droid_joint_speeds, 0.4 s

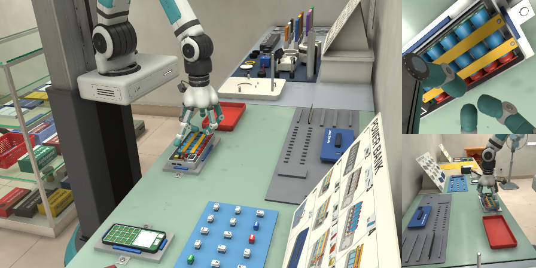R joints 12 13 135 -5 31 -18, 421 -88 824, 1 -4 -100, 98 17 0, 18, tips 0 -18 131, 112 -36 130, 10 13 132, -10 13 132, -110 -36 132. Torso joints 597. Base. Camera 972 -1015 1343, -46 77 -44, 87 48 -7

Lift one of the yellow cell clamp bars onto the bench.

[0.02, 0.04, 0.06, -0.04, -0.10, 0.02, 0.87, 0.000, -0.006, 0.007, 0.011, -0.003, -0.011, 0.006, 0.008, 0.006, -0.006, 0.007, 0.006, -0.006, -0.001, -0.004, 0.000, 0.000, 0.000, 0.000]
